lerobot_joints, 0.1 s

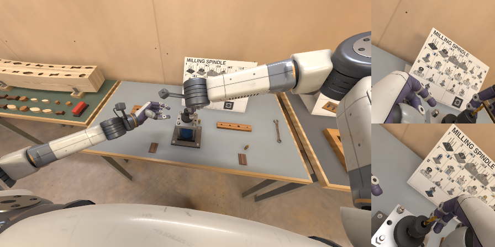R joints 103 13 -110 107 59 -75 103, 519 31 214, 0 0 -100, 100 0 0, 33, tips 15 24 124, 24 73 126, 6 70 125, -10 40 66, -21 39 60. L joints 22 65 -48 120 12 -9 128, 511 141 212, 20 -94 -29, -98 -21 0, 21, tips 15 -22 124, 15 -71 125, 6 -43 74, -10 -40 66, -22 -39 60. Torso joints 704. Camera 124 7 648, 61 8 -79, 13 -99 0
{"right_j1.pos": 103.3, "right_j2.pos": 13.3, "right_j3.pos": -110.1, "right_j4.pos": 107.5, "right_j5.pos": 59.2, "right_j6.pos": -74.6, "right_j7.pos": 102.9, "right_grip.pos": 34, "right_thumb_x.pos": 15.5, "right_thumb_y.pos": 23.7, "right_thumb_z.pos": 123.8, "right_index_x.pos": 24.1, "right_index_y.pos": 72.5, "right_index_z.pos": 125.8, "right_middle_x.pos": 6.3, "right_middle_y.pos": 70.4, "right_middle_z.pos": 125.1, "right_ring_x.pos": -9.7, "right_ring_y.pos": 40.0, "right_ring_z.pos": 66.2, "right_little_x.pos": -21.0, "right_little_y.pos": 39.0, "right_little_z.pos": 59.7, "left_j1.pos": 22.1, "left_j2.pos": 65.1, "left_j3.pos": -47.7, "left_j4.pos": 120.0, "left_j5.pos": 11.8, "left_j6.pos": -9.2, "left_j7.pos": 127.5, "left_grip.pos": 22, "left_thumb_x.pos": 15.2, "left_thumb_y.pos": -21.6, "left_thumb_z.pos": 124.4, "left_index_x.pos": 15.1, "left_index_y.pos": -71.2, "left_index_z.pos": 125.0, "left_middle_x.pos": 6.0, "left_middle_y.pos": -43.4, "left_middle_z.pos": 74.3, "left_ring_x.pos": -10.0, "left_ring_y.pos": -40.0, "left_ring_z.pos": 66.1, "left_little_x.pos": -21.7, "left_little_y.pos": -39.1, "left_little_z.pos": 59.6, "t1.pos": 704.2}

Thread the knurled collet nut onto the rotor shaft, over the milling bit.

{"right_j1.pos": 103.4, "right_j2.pos": 13.3, "right_j3.pos": -110.1, "right_j4.pos": 107.6, "right_j5.pos": 59.4, "right_j6.pos": -74.7, "right_j7.pos": 102.8, "right_grip.pos": 33, "right_thumb_x.pos": 14.6, "right_thumb_y.pos": 22.9, "right_thumb_z.pos": 123.8, "right_index_x.pos": 23.1, "right_index_y.pos": 68.5, "right_index_z.pos": 124.8, "right_middle_x.pos": 6.7, "right_middle_y.pos": 70.1, "right_middle_z.pos": 124.9, "right_ring_x.pos": -9.7, "right_ring_y.pos": 40.7, "right_ring_z.pos": 66.0, "right_little_x.pos": -20.7, "right_little_y.pos": 39.1, "right_little_z.pos": 59.8, "left_j1.pos": 22.1, "left_j2.pos": 65.1, "left_j3.pos": -47.7, "left_j4.pos": 120.2, "left_j5.pos": 11.8, "left_j6.pos": -9.4, "left_j7.pos": 127.5, "left_grip.pos": 22, "left_thumb_x.pos": 15.2, "left_thumb_y.pos": -21.5, "left_thumb_z.pos": 124.4, "left_index_x.pos": 14.8, "left_index_y.pos": -71.3, "left_index_z.pos": 124.9, "left_middle_x.pos": 5.9, "left_middle_y.pos": -43.2, "left_middle_z.pos": 74.7, "left_ring_x.pos": -10.0, "left_ring_y.pos": -40.3, "left_ring_z.pos": 66.6, "left_little_x.pos": -21.5, "left_little_y.pos": -39.2, "left_little_z.pos": 59.6, "t1.pos": 704.3}
